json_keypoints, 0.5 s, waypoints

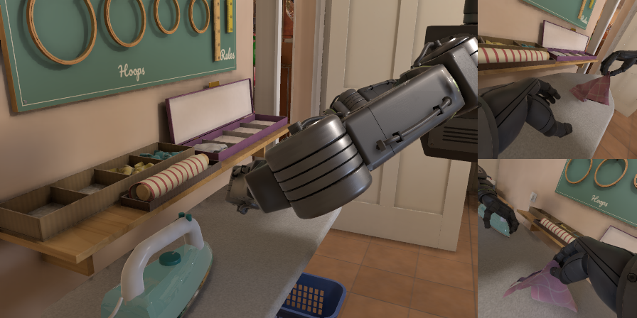R 423 -90 1038, 10 43 -90, 85 44 30, 0, tips 13 37 103, 18 49 106, 3 48 105, -10 43 102, -23 44 92. L 412 131 1000, -28 -77 -58, -94 34 0, 49, tips 12 -9 104, 18 -70 105, 3 -71 105, -11 -71 103, -23 -73 92. Base. Camera 37 911 1366, 48 -82 -30, -87 -50 0
{"right": {"points": [411.5, -140.8, 1145.7, 414.8, -94.2, 1034.8, 431.7, -85.4, 1040.8], "thumb": [12.8, 36.6, 102.7], "index": [18.4, 48.9, 105.7], "middle": [3.2, 47.9, 104.7], "ring": [-10.5, 43.0, 102.4], "little": [-23.0, 44.3, 91.8]}, "left": {"points": [445.4, 223.0, 1069.5, 379.2, 142.6, 1000.6, 444.4, 119.0, 1000.4], "thumb": [12.2, -8.6, 104.4], "index": [18.0, -70.4, 105.4], "middle": [3.3, -70.6, 105.1], "ring": [-10.9, -70.8, 102.5], "little": [-22.9, -72.9, 91.5]}, "base": [0.0, 0.0, 0.000]}

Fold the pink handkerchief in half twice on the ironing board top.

{"right": {"points": [405.8, -144.8, 1150.9, 413.0, -94.8, 1041.6, 432.2, -91.7, 1046.1], "thumb": [14.4, 50.4, 96.6], "index": [17.2, 37.9, 101.2], "middle": [3.7, 44.3, 102.5], "ring": [-10.5, 42.8, 102.3], "little": [-23.1, 44.8, 91.8]}, "left": {"points": [445.5, 223.1, 1069.4, 379.3, 142.6, 1000.5, 444.4, 119.0, 1000.4], "thumb": [12.3, -9.1, 104.4], "index": [18.0, -70.6, 105.4], "middle": [3.3, -70.8, 105.1], "ring": [-10.9, -71.0, 102.5], "little": [-22.9, -72.8, 91.6]}}
